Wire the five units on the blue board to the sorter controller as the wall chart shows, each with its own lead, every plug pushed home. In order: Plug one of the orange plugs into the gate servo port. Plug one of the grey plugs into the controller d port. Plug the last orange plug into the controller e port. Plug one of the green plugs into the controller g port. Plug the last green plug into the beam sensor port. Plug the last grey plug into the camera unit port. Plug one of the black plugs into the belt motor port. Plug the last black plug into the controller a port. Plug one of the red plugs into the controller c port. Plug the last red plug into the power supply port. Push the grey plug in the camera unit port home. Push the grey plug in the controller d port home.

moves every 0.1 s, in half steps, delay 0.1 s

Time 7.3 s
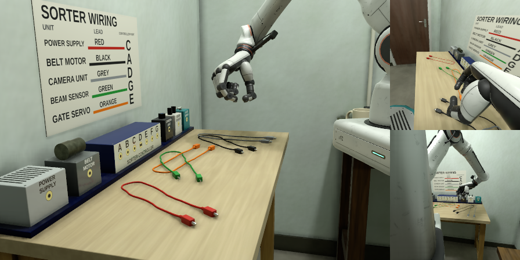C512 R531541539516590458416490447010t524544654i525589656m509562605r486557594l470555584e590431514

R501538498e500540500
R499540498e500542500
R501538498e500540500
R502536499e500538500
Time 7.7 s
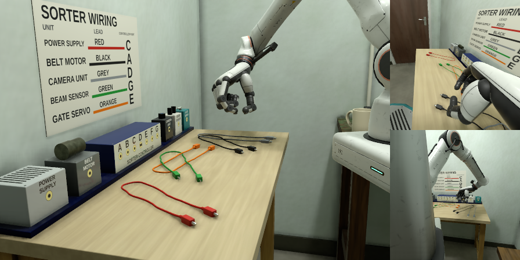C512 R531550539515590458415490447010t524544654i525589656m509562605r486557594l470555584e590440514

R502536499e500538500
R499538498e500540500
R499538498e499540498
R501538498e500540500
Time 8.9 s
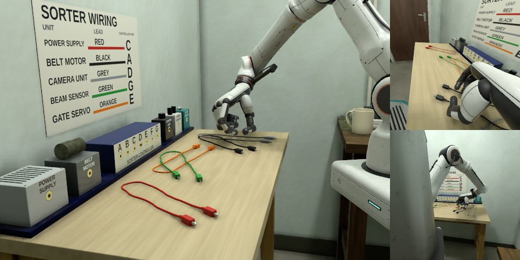C512 R531566539515590458415490447010t524544654i525589656m509562605r486557594l470555584e591458513

R521502478
R528506472
R529512469
R526520472
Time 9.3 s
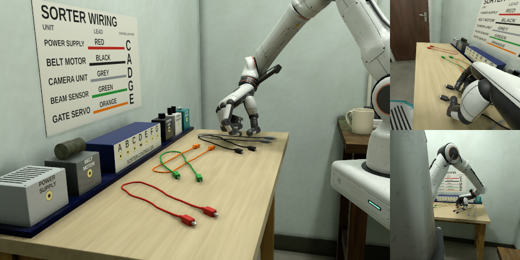C512 R535567536515590459415490448010t524544654i525589656m509562605r486557594l470555584e593456511

R520526480
R511526489
R507522494
R503516497
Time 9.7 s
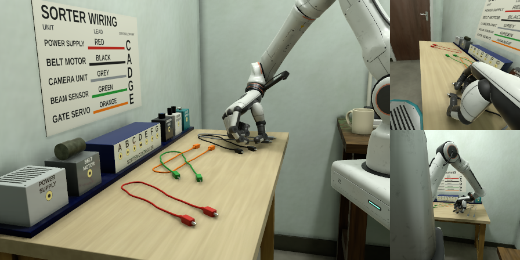C512 R539572531515590458415490447010t524544654i525589656m509562605r486557594l470555584e594455510

R501510498
hold
hold
hold
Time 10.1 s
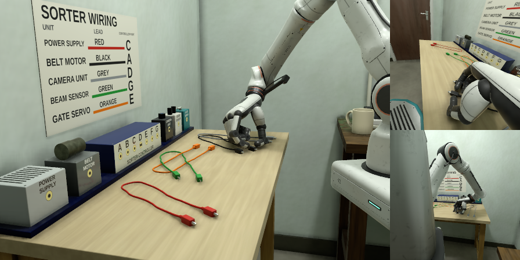C512 R539575531515590458416490447010t524544654i525589656m509562605r486557594l470555584e593456511

hold
R502500499
R502502499
hold
R499502498
hold
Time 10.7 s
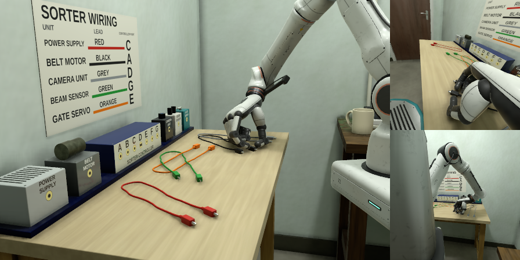C512 R539575531515590458416490447010t524544654i525589656m509562605r486557594l470555584e593456511

hold
R500500500
R502502499
hold
R501500498
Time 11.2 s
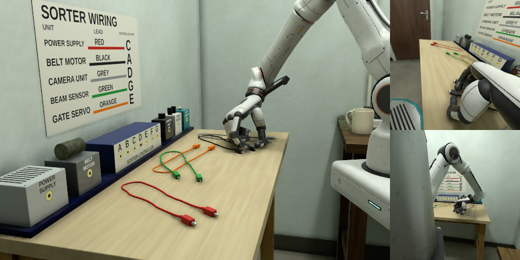C512 R539576531515590458416490447009t524545654i525589656m509562605r486557594l470555584e593456512

hold
R499500498t500499501
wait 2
R501504498t500504500i500495500
R501506498
Rt499504500i500495500
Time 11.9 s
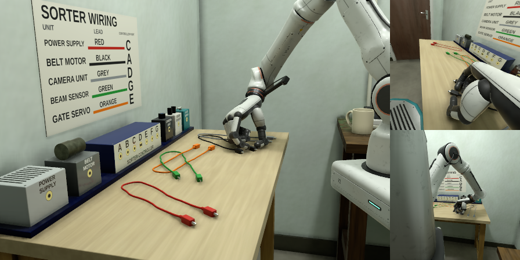C512 R539576531515590459416490447008t525545654i525588656m509562605r486557594l470555584e593456512

Ri501495500
Rt499502501i501495500
Ri501495500
Rt499498501i500499500
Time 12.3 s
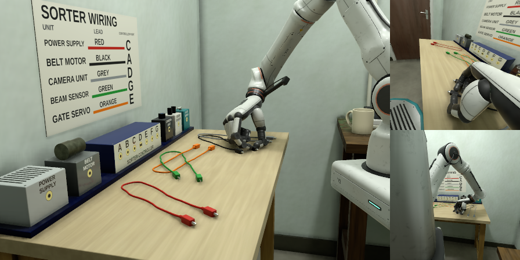C512 R540576531516590459415490447001t525549654i526582657m509562605r486557594l470555584e593456512

Rt499502499i500496498m500500499r500500498l501501499
Rt500506497i501493495m500500495r500500496l501501496
R499500498t500510496i502490494r500500496
R500484500m500500495r500500496l501501496
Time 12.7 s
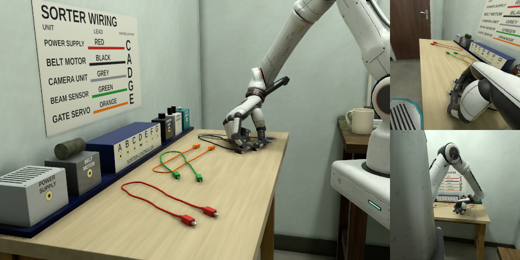C512 R539576531516590459416490447000t526550653i526580656m509562603r486557592l470556583e593456512

R502466508t500508497i501492497m500500496r500500496l501501496
R512458536t500504499i500495499m500500496r500501496
R518462568498502501500i500496499m500500496r500501496l500501497
R523474587t501505498i501495497m500500496r500501496l500501497
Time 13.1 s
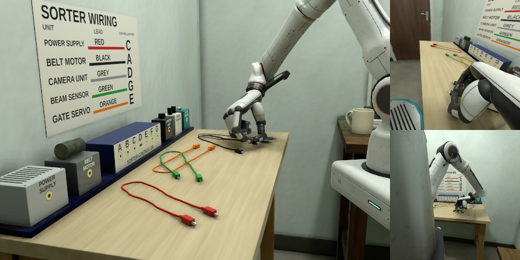C512 R540570535515590459416490447000t525550653i526579656m509562597r486557587l470557578e595455511

R524488591t501507497i501494496m500500496r500501496l500501497
R524496591499502498500t501508497i501493496m500500496r500501496l500501497
R522500589t501509497i501492496m500501497
R524506591t502510496i502491495m500501497r499502498
